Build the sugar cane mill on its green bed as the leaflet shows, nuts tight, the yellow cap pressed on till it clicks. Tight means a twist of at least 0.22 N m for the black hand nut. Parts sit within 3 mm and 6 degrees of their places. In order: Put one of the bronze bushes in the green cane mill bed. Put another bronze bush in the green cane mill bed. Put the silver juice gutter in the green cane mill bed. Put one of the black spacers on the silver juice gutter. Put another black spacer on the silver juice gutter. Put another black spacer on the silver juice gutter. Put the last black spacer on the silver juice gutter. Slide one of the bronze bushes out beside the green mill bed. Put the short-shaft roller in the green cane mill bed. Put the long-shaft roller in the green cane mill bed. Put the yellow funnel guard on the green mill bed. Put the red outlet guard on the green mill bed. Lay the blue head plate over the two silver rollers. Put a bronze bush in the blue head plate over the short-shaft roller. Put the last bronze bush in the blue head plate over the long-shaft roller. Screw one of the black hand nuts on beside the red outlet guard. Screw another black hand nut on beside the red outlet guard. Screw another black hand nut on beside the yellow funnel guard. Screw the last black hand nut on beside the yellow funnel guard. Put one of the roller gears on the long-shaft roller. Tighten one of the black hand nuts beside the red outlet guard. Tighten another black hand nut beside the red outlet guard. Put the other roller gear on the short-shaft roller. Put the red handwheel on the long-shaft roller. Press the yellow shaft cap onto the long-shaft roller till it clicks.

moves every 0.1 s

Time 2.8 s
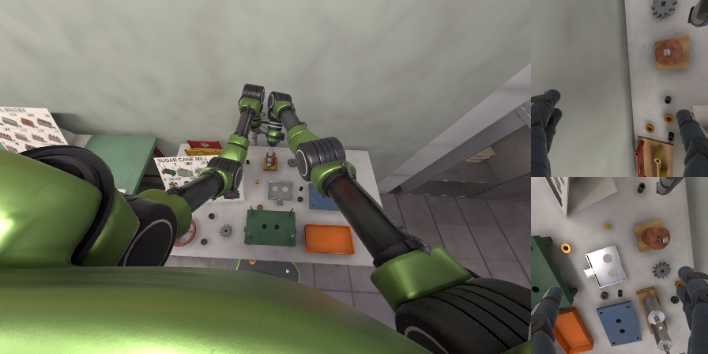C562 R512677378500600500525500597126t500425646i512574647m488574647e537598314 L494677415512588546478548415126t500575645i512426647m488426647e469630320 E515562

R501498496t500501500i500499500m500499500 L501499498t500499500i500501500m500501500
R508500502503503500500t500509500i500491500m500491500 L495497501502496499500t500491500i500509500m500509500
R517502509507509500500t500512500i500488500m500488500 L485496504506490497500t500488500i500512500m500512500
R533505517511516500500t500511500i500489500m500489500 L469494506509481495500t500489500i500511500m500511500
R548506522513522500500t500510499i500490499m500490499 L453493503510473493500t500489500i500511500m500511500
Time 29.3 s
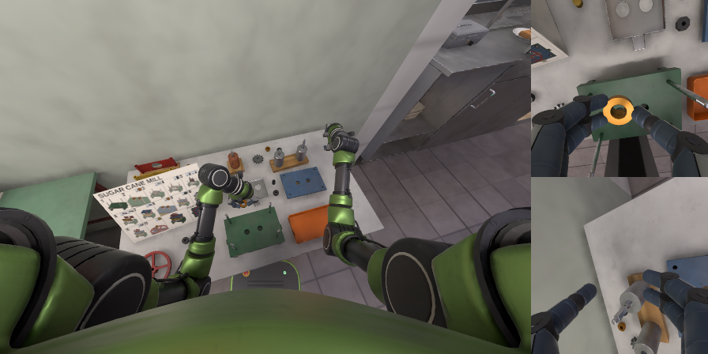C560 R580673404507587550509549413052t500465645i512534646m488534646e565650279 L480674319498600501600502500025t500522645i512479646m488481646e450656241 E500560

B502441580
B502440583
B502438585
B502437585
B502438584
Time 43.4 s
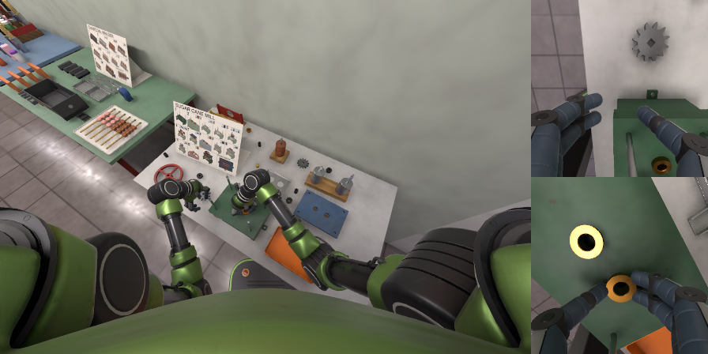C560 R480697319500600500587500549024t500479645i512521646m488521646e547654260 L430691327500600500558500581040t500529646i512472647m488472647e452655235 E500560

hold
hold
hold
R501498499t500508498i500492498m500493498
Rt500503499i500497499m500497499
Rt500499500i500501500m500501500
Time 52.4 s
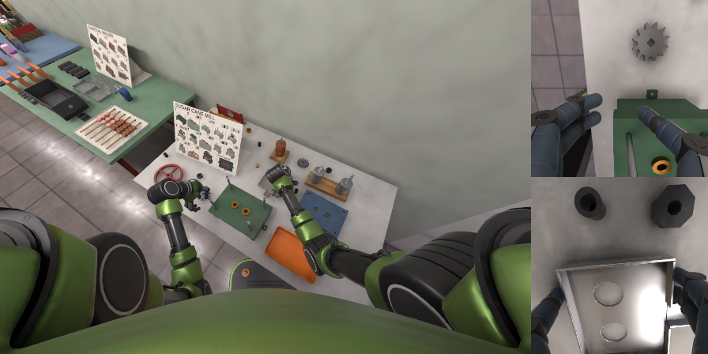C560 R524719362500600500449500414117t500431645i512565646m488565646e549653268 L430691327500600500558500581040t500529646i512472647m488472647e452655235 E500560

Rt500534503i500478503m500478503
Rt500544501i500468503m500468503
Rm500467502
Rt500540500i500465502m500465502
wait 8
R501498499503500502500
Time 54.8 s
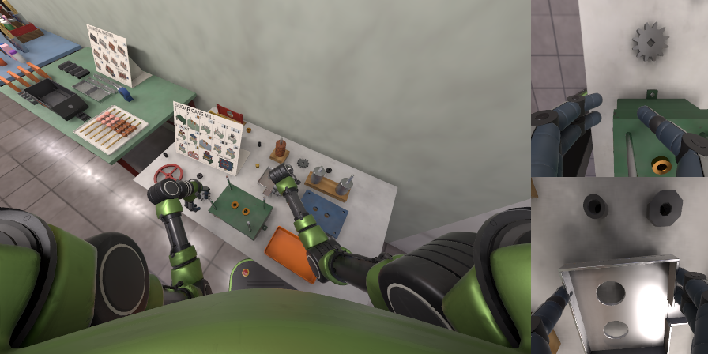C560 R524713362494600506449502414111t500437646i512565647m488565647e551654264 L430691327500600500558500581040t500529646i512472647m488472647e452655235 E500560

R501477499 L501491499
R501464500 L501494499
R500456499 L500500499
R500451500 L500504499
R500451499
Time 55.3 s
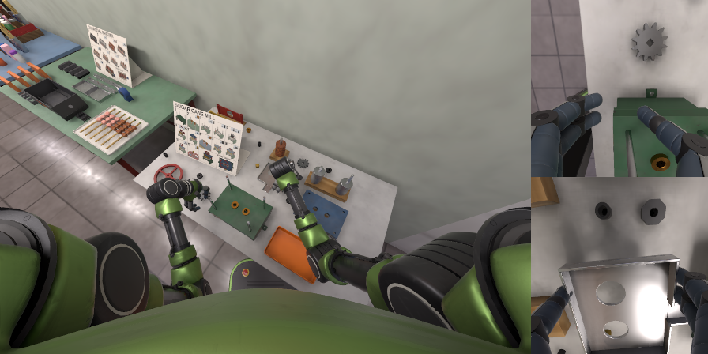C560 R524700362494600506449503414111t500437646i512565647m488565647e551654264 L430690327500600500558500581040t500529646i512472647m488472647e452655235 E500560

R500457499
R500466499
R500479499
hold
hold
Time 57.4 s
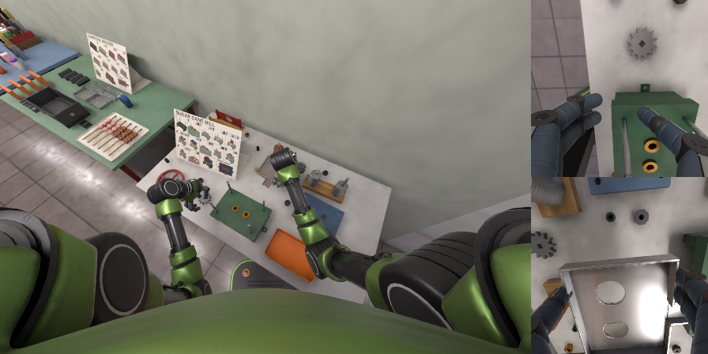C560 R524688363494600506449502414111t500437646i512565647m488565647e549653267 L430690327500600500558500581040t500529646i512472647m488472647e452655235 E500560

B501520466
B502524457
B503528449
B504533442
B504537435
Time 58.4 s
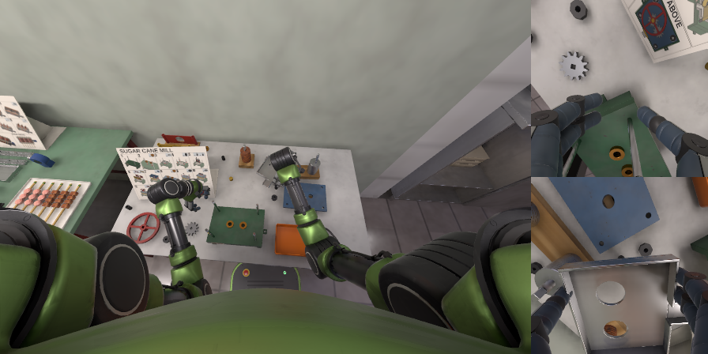C560 R524688363494600506449502414111t500437646i512565647m488565647e551653268 L430690327500600500558500581040t500529646i512472647m488472647e454655234 E500560

B506548415
B506547416
B506546417
B506545419
B505543423
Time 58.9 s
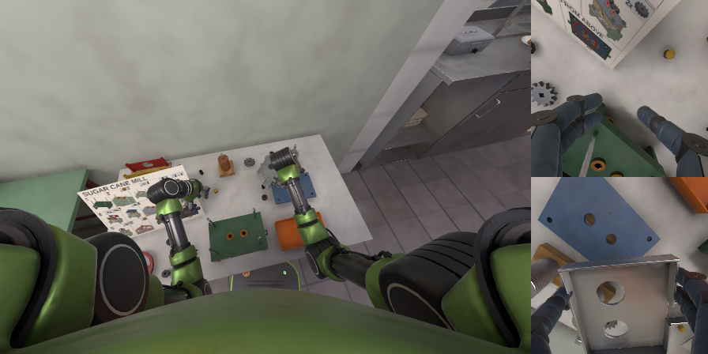C560 R524688363494600506449502414111t500437646i512565647m488565647e551653268 L430690327500600500558500581040t500529646i512472647m488472647e454655234 E500560

B505540429
B504537434
B504533441
B503529448
B502524456
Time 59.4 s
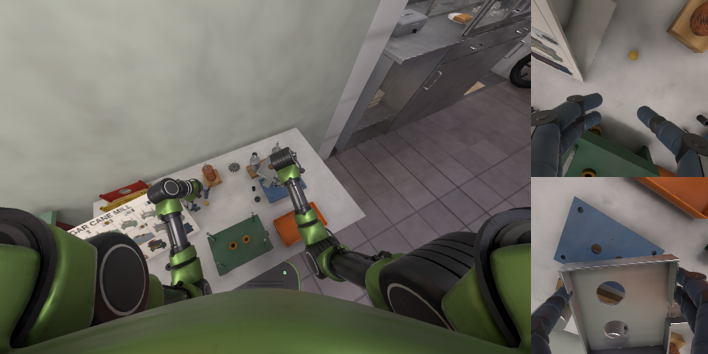C560 R524687363494600506449502414111t500437646i512565647m488565647e551653266 L431690327500600500558500581040t500529646i512472647m488472647e453655235 E500560

B501519465
B501514474
Rt500538500i500463501m500464501 B501509484
hold
hold
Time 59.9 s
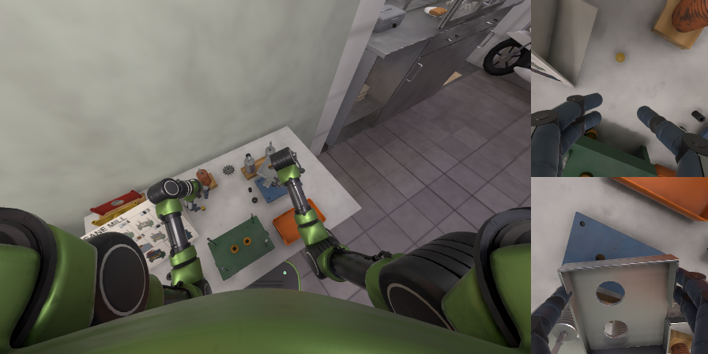C560 R525688362494600506449502414111t500436646i512565647m488565647e551653266 L431690327500600500558500581040t500529646i512472647m488472647e453655235 E500560

hold
hold
hold
hold
R495492489500496500500 L492501511500505500500
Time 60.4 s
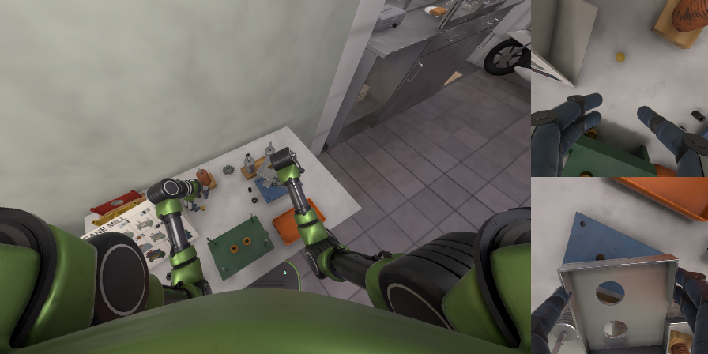C560 R524687362494600506449502414111t500436646i512565647m488565647e550653266 L430690327500600500559500581040t500529646i512472647m488472647e452655235 E500560

R490486478500491500500 L485502525500510500500
R484478466500486500500 L474504541500517500500
R480474460499484500500 L467505551500522500500
R478472456499482500500 L459507555500526500500
R477471455499482500500 L455507554501529500500
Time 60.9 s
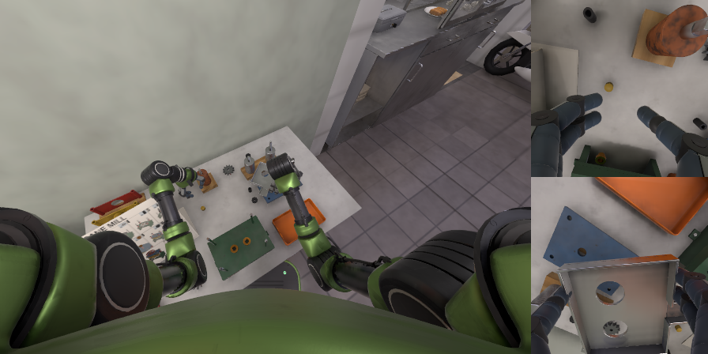C560 R517679349494600504467502406111t500436646i512565647m488564647e552655259 L418693345500600499578500563040t500529646i512472647m488472647e443655255 E500560

R477471454499481500500 L450508548502532500500
R477471453499481500500 L448511541503534501500
R477478451499480500500 L448521528504536503500
R476485449499480500500 L450532516505537504500
R475493448498479500500 L454542502503537503500
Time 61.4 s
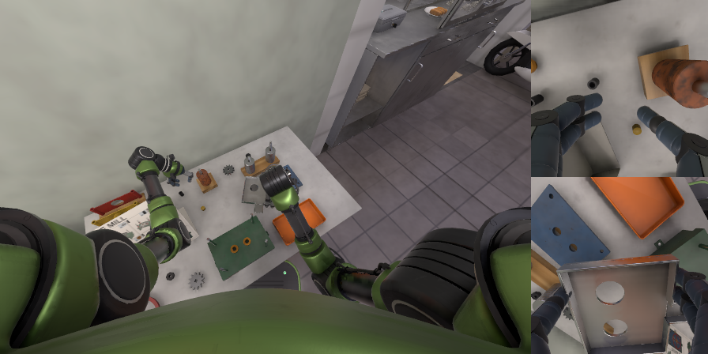C560 R508670330494600502494502400111t500436646i512565647m488564647e555656250 L398701358498600504598501519040t500529646i512472647m488472647e428647278 E500560

R474497447498479500500 L458546493500535501500
R474499447498479500500 L468540488497530500500
R475499447499479500500 L478530488495523498500
R475499448499478500500 L488517491496514499500
R475499447499478500500 L495507494
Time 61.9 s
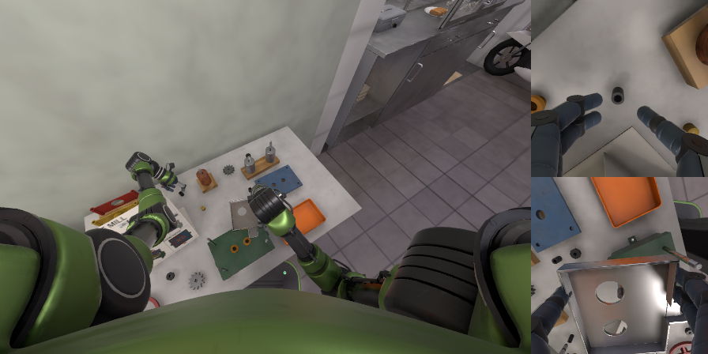C560 R497670309495600499524500403111t500436646i512565647m488564647e561656243 L386715355500600500599500484040t500529646i512472647m488472647e418639288 E500560

R475500447499478500500
R475502448499479500500
R479513456499482500500 L501499499500500500500
R483527466499486500500
R490541478499491500500
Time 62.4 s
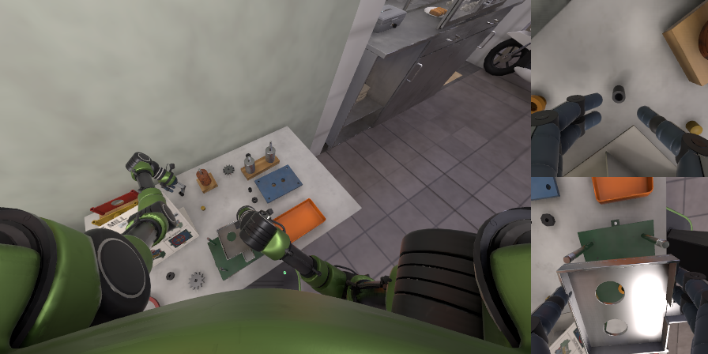C560 R488675291497600498548500412111t500436646i512565647m488564647e567656241 L386716355500600500599500483040t500529646i512472647m488472647e417639289 E500560

R494551486
R497555490499497501500
R498555492499497501500
R499548493
R499539495
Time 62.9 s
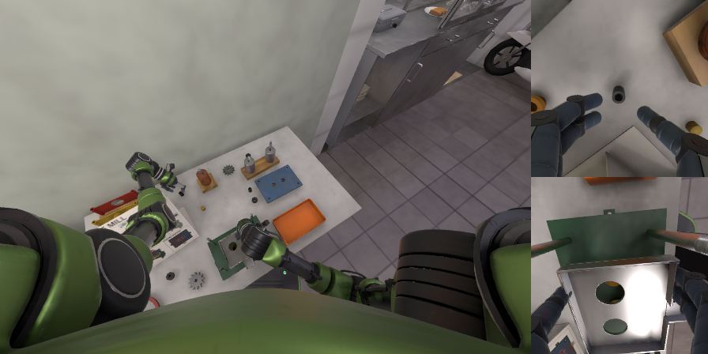C560 R486694288498600497551499414111t500436646i512565647m488564647e574654238 L386715355500600500599500483040t500529646i512472647m488472647e417639289 E500560

R500524497
R501512498
hold
L501499499
hold
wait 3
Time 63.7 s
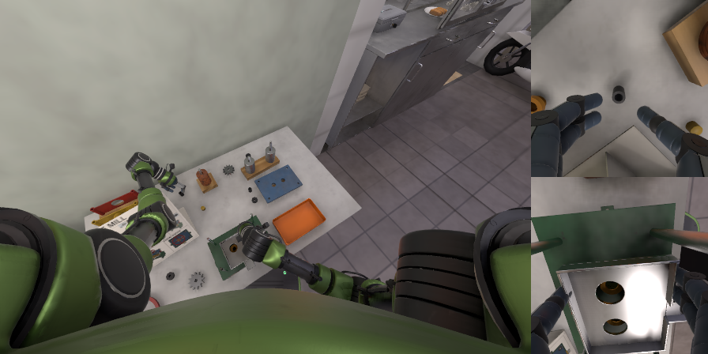C560 R486701287497600497552499414111t500436646i512565647m488564647e575654238 L386716355500600500599500483040t500529646i512472647m488472647e417639289 E500560

hold
L502498499
hold
hold
L501499499
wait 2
R502501500498499503500 L501508499
R503503500496499506500 L501517499
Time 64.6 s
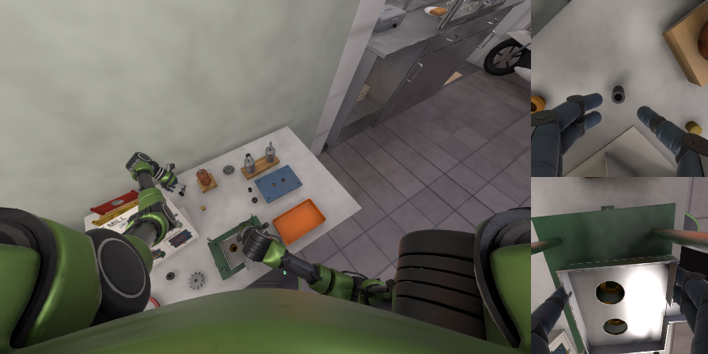C560 R486701287497600497552499415111t500436646i512565647m488564647e575654238 L386716355500600500599500483040t500529646i512472647m488472647e417639289 E500560

R504508500 L501524499
R503511500498500504500 L501523499
R502511499499500502500 L501519499
R501509499 L501514499
R501508499
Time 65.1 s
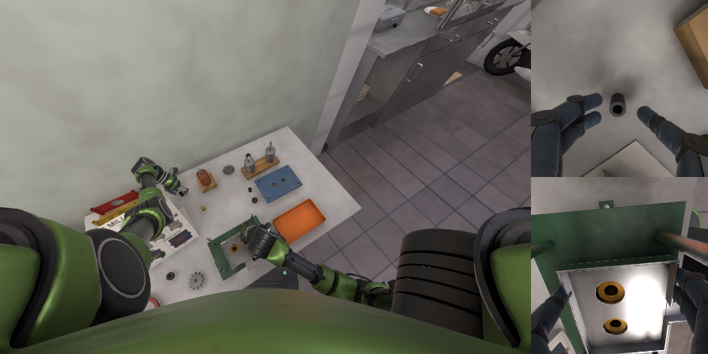C560 R487705287492599493553499415111t500436646i512565647m488564647e577654236 L386725354500600500599500483040t500529646i512472647m488472647e415636292 E500560

R501507499 L501503499
R501505499
hold
hold
hold
Rt500520503i500482503m500482503 Lt500495500i500505500m500506500
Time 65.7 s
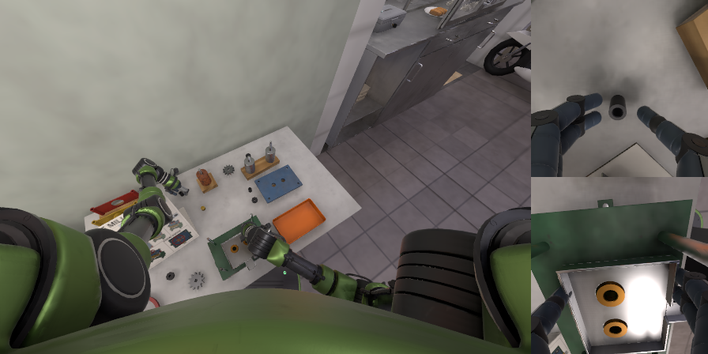C560 R487707287492599493553499415111t500436646i512565647m488564647e577654236 L386726355500600500599500483040t500529646i512472647m488472647e414635293 E500560

R501499499t500499500i500500501m500500501
R501498499t500499500i500501500m500502500 Lt500495500i500505500
Rt500498500i500502500m500502500 Lt500495500i500505500m500506500
Rt500497500i500503500m500503500 Lt500495500i500505500m500506500
R501497499t500492500i500507500m500507500 Lt500495500i500505500m500506500
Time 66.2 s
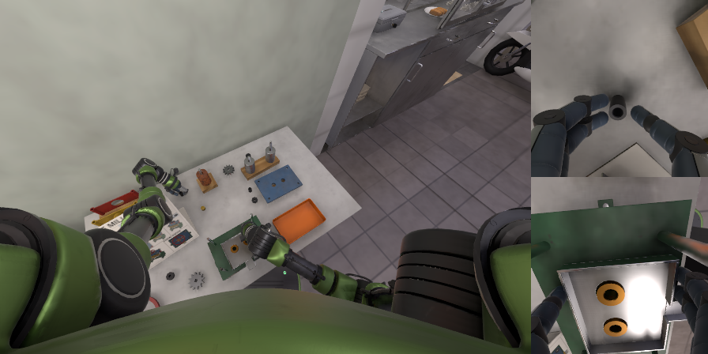C560 R487707287491599493553499415118t500432645i512568647m488568647e577654236 L386726355500600500599500483025t500522646i512479647m488480647e414635293 E500560

R501490499t500491500 Lt500495500i500505500m500506500
R501482499t500494500 Lt500495500i500505500m500506500
R501478499t500499500 Lt500495500i500505500m500506500
R501478499 Lt500495500i500505500m500506500
R501485499 Lt500499500i500501500m500501500
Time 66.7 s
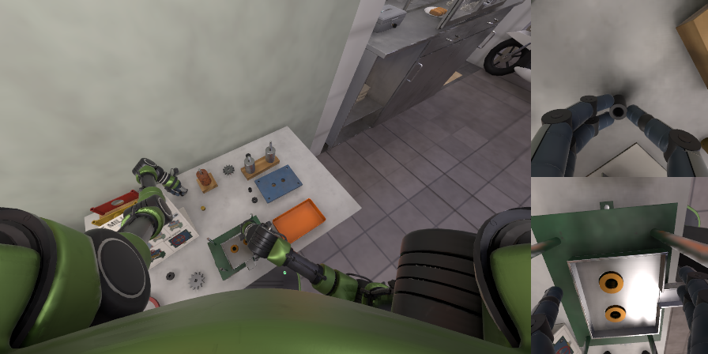C560 R487700287491599493553499415126t500425645i512574646m488574647e577654236 L386726355500600500599500483012t500516646i512485647m488488648e414635293 E500560

Lt500495498i500504498m500504498
Lt500491496i500507497m500506497
L501497499t500488495i500509496m500509496
L501487499
L501477499i500509497
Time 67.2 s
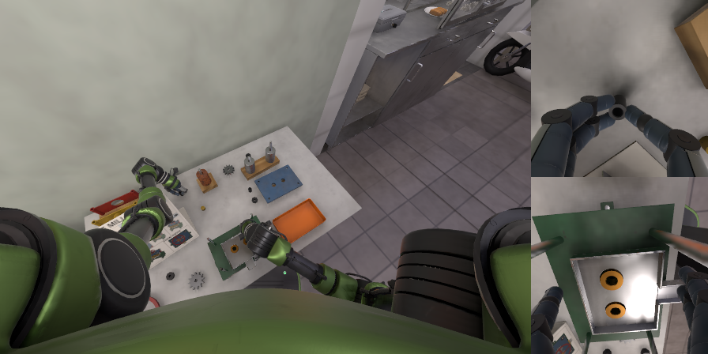C560 R487699287491599493553499415126t500425645i512574646m488574647e577654236 L386724355500600500599500483009t500514645i512486646m488489646e415636292 E500560

L501470499
L501470499
L501479499
L501488499500501500500
hold
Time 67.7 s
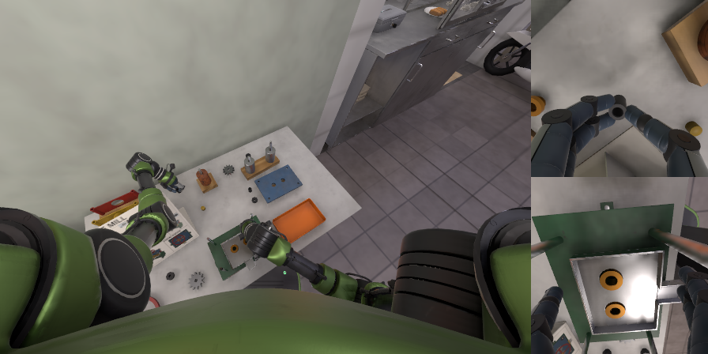C560 R487699288491599493553499415126t500425645i512574646m488574647e577654236 L386715355500600500598500483009t500514645i512486647m488489646e417639289 E500560

hold
hold
R501486500t500505500i500495500m500496500 L508488500506499503500
R502471502501501500500t500513500i500488500m500488500 L515475500512499506500
R504452504501502500500i500488500 L526461499520499509500
R507441507500504500500t500512500i500489500m500490500 L534452499524499510500
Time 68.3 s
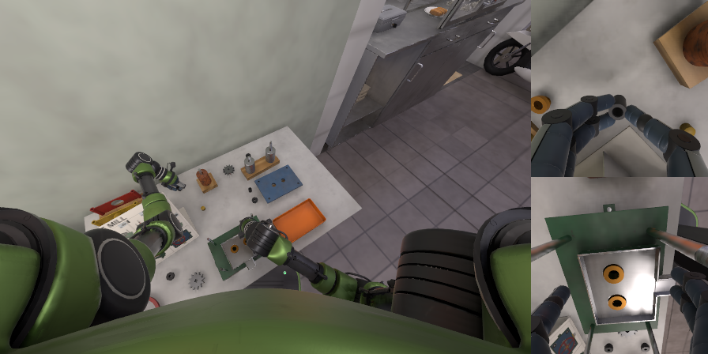C560 R487692288491599494552499414111t500436646i512564647m488564647e576654236 L390710355495599510598507483009t500514645i512486647m488489646e424645281 E500560

R510436512500506500500t500512500i500489500m500490500 L546454498521498508500
R515439519500508500500t500512500i500489500m500489500 L555461498516498504500
R525455531500513500500t500512500i500489500m500490500 L562471498510498500500
R535474541500518500500t500512500i500489500m500490500 L566477496507498497500
R544492546500522499500t500512500i500488500m500489500 L567480494504498495500
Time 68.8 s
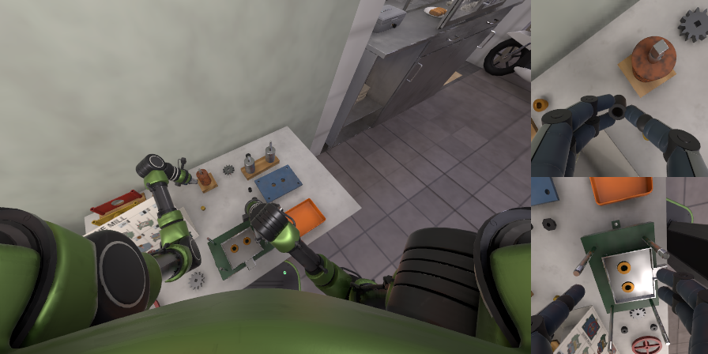C560 R494671298490599495540499408079t500453646i512548647m488550647e568655239 L411695356488594531598516489009t500514645i512486647m488489646e438653264 E500560

R549504546500524499500t500512500i500488500m500489500 L567480490501498494500
R551516541500523499500t500512500i500488500m500489500 L566479487499498493500
R552526537501522499500t500511500i500488500m500488500 L565479484497498493500
R552534532501521499500t500505500i500495500m500488500 L563480480496498494500
R553538530501521499500t500504500i500495500m500495500 L562480477495498494500
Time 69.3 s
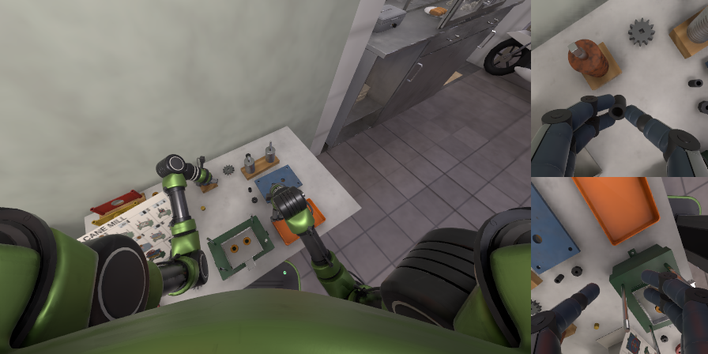C560 R514676315489599497509498400046t500469646i512532647m488533647e567655234 L437687351495595530599508492009t500514645i512486647m488489646e445655255 E500560

R554539526501521499500t500501500i500499500 L560479474495498494500
R555539523501521500500t500505499i500496499m500498499 L559479471495498494500
R555539519501521500500t500501500i500497500m500497500 L558478468495498495500
R555538516501520499500t500504499i500496499m500496499 L556478464494498496500
R547533512501517499500t500499500i500499500m500498500 L553478461494497497500
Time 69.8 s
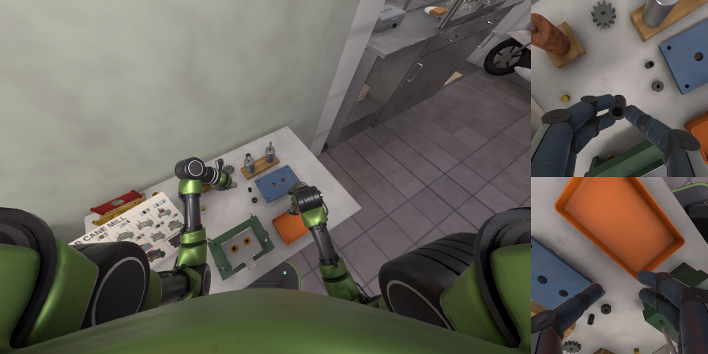C560 R535692325488599500480498402039t500472645i512528646m488529647e564654227 L461678339500597523600501495009t500514645i512486647m488489646e448656247 E500560

R537526508501513499500 L550478458493497497500
R522516504 L547477455493497498500
R511508501500504499500 L544477453492497499500
L542478450490497501500
L537482450488497503500
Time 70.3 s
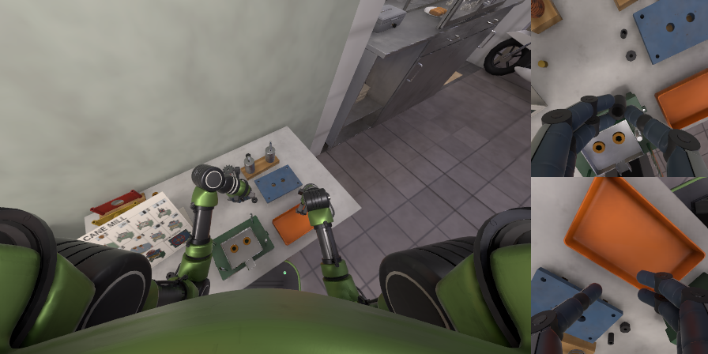C560 R545699328489599502469498405039t500471645i512528646m488528647e562654226 L481669321501599513600499499009t500514645i512486647m488489646e447656241 E500560

L529493459489497504500
L519504470491498503500i500510496
L510508483494499502500
hold
L501502497
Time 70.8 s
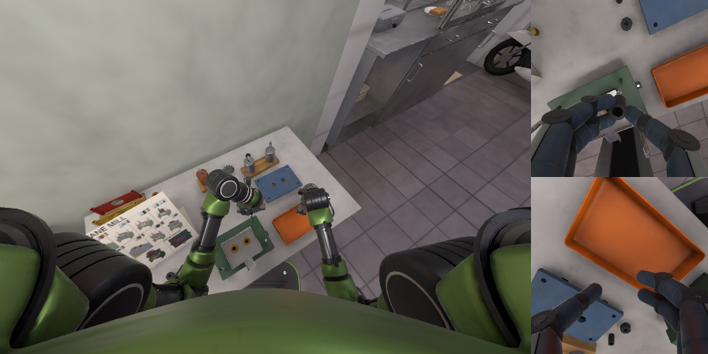C560 R545699328489599502469498405039t500471645i512528646m488528647e562654226 L489669310497600501600503502009t500514645i512486646m488489646e446656239 E500560

Lt500492497i500509497m500506498
L500500499t500494498i500507497m500505498
hold
hold
hold
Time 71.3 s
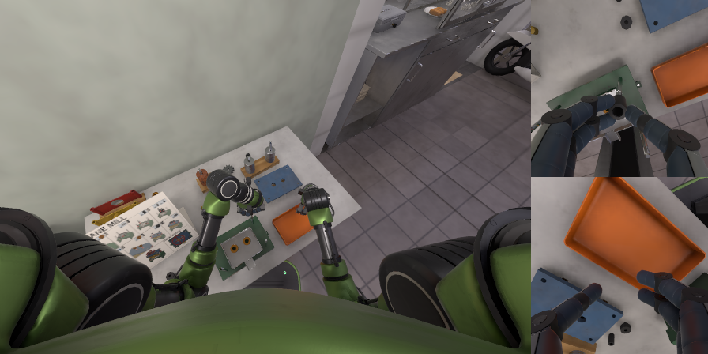C560 R545699327489599502469498405039t500471645i512528646m488528647e562654226 L489669309497600501600503502009t500514645i512486646m488489646e446656239 E500560

L499500499
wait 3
L500502499
L499504499
L499506499500500499500
L499506499
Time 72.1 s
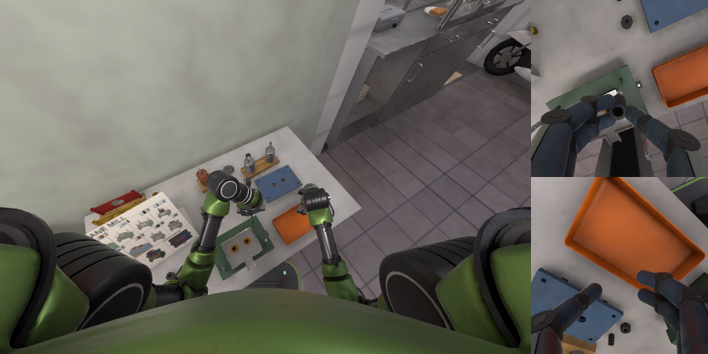C560 R545699327489599502469498405039t500471645i512528646m488528647e562654226 L488671309497600501600503502009t500514645i512486646m488489646e445656238 E500560

L500506499
L500506499
L500507499
L500507498
L500506498
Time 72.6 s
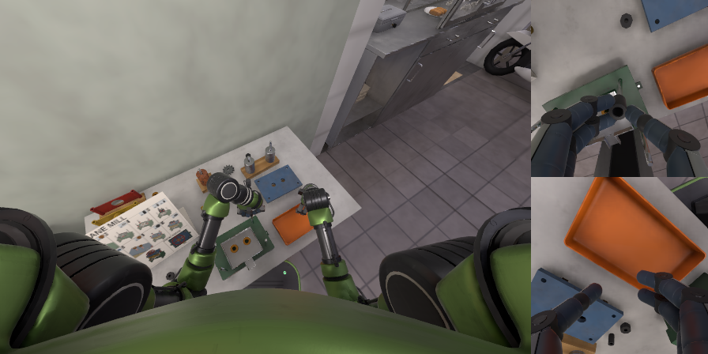C560 R545699327489599502469498405039t500471645i512528646m488528647e562654226 L488673309498600501600502502009t500514645i512486646m488489646e445656237 E500560

L500503499
hold
hold
hold
L500511499
L500523499
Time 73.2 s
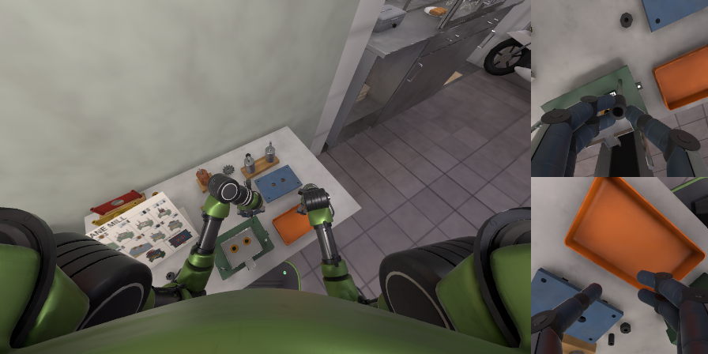C560 R545699327489599502469498405039t500471645i512528646m488528647e562654226 L489675310498600501600502502009t500514645i512486646m488489646e445655236 E500560

L499534498
L499539499
L499542499
L500542499500499500500
L500541499
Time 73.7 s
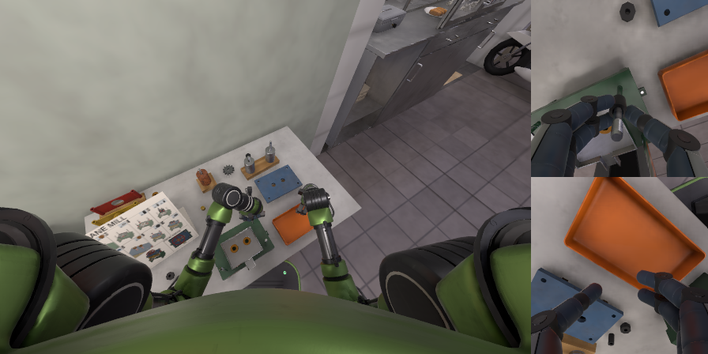C560 R545699328489599502469499405039t500471645i512528646m488528647e562654226 L488690310497600500600503502009t500514645i512486646m488489646e443655231 E500560

L500537499t500492497i500508497m500506498
L500529499t500491497i500509497m500507498
L500520498t500493498i500507498m500505499
L500511499
hold
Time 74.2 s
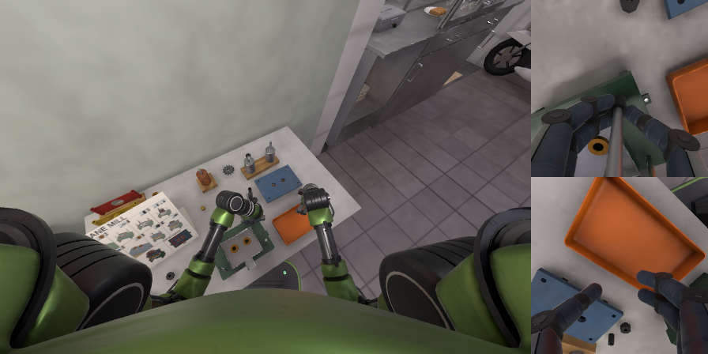C560 R545699328489599502469499405039t500471645i512528646m488528647e562654226 L489702309497600500600503502010t500514645i512486647m488489647e442654229 E500560

Lt500493497m500505498
hold
hold
Lt500497499i500504499m500502499
L500499499t500500501i500501500m500500501
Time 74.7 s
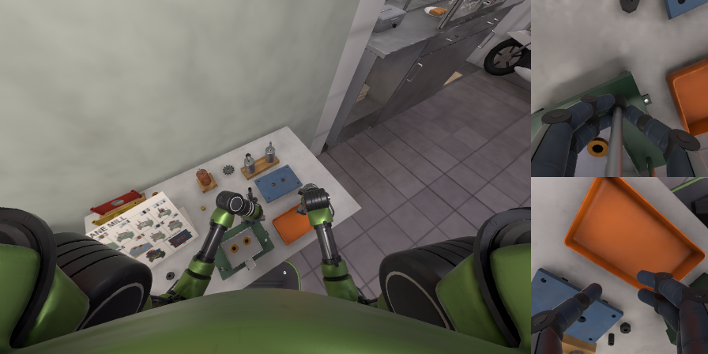C560 R545699328489599502469499405039t500471645i512528646m488528647e562654226 L489702310498600500600502502010t500514645i512486647m488489647e442654229 E500560

Lt500502500i500499500m500498500
L500498499t500503500i500497500m500497500
Lt500503499i500496499m500496499
L499496499t500507500i500492500m500490500
L499485499t500512500i500488500m500485500
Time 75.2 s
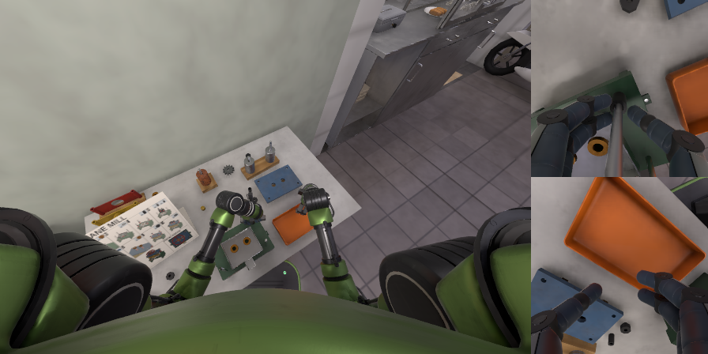C560 R545699327489599502469498405039t500471645i512528646m488528647e562654226 L488701309497600500600503502019t500519645i512482646m488484647e442654229 E500560

L500471499i500490500m500488500
L500454500i500494500
L500443500
L500437500
R499500500 L500437500503501498500
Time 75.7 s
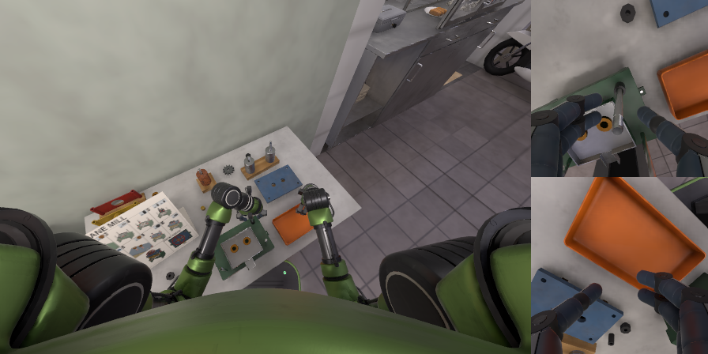C560 R545699328489599502469499405039t500471645i512528646m488528647e562654226 L488684310498600501600502502040t500529646i512472647m488472647e443655232 E500560

R490502505500498500500 L498449501511502494500
R478505511500496499500 L497463503520503489500
R463509519500493498500 L495477505527504485500
R452511525500491498500 L493485510531505485500
R446512528500490498500 L488490525530509490500
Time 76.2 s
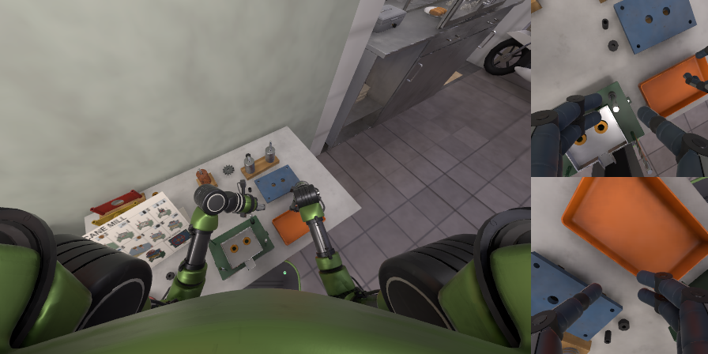C560 R535701333491600501475499403039t500471645i512528646m488528647e562655234 L488669312513596526599488497040t500529646i512472647m488472647e441653223 E500560

R444513530500490498500 L482493541528513498500
R443514530500490498500 L474495553524516506500
R443514531500490498500 L468497558522517512500
R443514531500490498500 L462497558520517516500
R443513530501490498500 L457497554519516519500
